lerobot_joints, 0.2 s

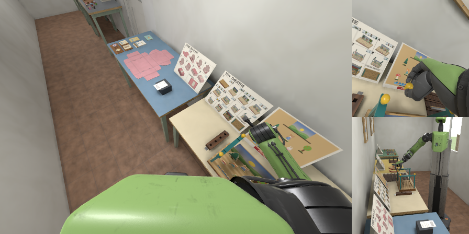R joints -16 46 124 -98 88, 364 -431 1087, 5 -11 -99, 34 -93 12, 15, tips 15 31 124, 24 60 124, 7 62 125, -10 44 56. Torso joints 940. Base. Camera 121 2 1679, 51 2 -86, 3 -100 0
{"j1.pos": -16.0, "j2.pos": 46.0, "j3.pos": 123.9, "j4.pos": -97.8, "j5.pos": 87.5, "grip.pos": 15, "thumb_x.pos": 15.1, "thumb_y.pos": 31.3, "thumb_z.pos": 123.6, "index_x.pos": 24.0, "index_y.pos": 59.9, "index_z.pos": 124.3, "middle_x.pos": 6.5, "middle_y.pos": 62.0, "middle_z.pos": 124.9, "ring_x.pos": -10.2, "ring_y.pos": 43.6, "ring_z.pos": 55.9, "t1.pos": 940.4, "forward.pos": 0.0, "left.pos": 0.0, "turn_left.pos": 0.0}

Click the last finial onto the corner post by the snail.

{"j1.pos": -15.9, "j2.pos": 45.9, "j3.pos": 123.9, "j4.pos": -97.8, "j5.pos": 87.4, "grip.pos": 0, "thumb_x.pos": 16.0, "thumb_y.pos": 47.8, "thumb_z.pos": 117.8, "index_x.pos": 22.8, "index_y.pos": 54.7, "index_z.pos": 122.4, "middle_x.pos": 6.0, "middle_y.pos": 51.2, "middle_z.pos": 120.1, "ring_x.pos": -10.2, "ring_y.pos": 43.7, "ring_z.pos": 55.9, "t1.pos": 940.4, "forward.pos": -59.5, "left.pos": 0.0, "turn_left.pos": 0.0}
